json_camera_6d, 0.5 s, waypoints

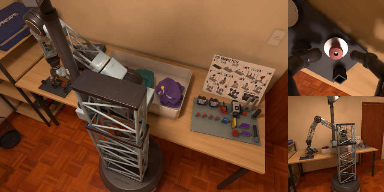R -649 -105 1515, -3 61 79, 98 -15 15, 52, tips 0 -39 161, 30 122 159, 0 37 164, -30 122 160. Base. Camera 1181, 0 -61 -79
{"arm": {"position": [-0.649, -0.105, 1.515], "rotation": [-0.212, -0.775, 0.595, 0.977, -0.151, 0.151], "gripper": 0.052, "thumb": [0.000, -0.039, 0.161], "index": [0.030, 0.122, 0.159], "middle": [0.000, 0.037, 0.164], "ring": [-0.030, 0.122, 0.160]}, "base": [0.000, 0.000, 0.000]}

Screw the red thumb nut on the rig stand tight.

{"arm": {"position": [-0.648, -0.105, 1.517], "rotation": [-0.175, -0.781, 0.599, 0.984, -0.125, 0.124], "gripper": 0.069, "thumb": [0.000, -0.049, 0.174], "index": [0.030, 0.126, 0.155], "middle": [0.000, 0.046, 0.176], "ring": [-0.030, 0.126, 0.156]}, "base": [0.000, 0.000, -0.001]}
